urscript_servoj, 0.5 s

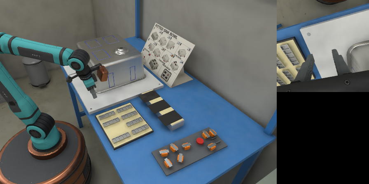R joints 54 -23 121 6 74 -39, 312 -303 76, 16 -4 -99, 28 96 0, 42. Base. Camera -126 -1105 794, 55 56 -63, 71 -70 0
servoj([0.9390, -0.3929, 2.1187, 0.1105, 1.2831, -0.6785])
rq_move(157)
set_base([0.000, 0.000, 0.0000])

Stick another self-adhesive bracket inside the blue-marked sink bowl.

servoj([0.9182, -0.1648, 1.9744, -0.1411, 1.5201, -0.6403])
set_base([0.000, 0.000, 0.0001])
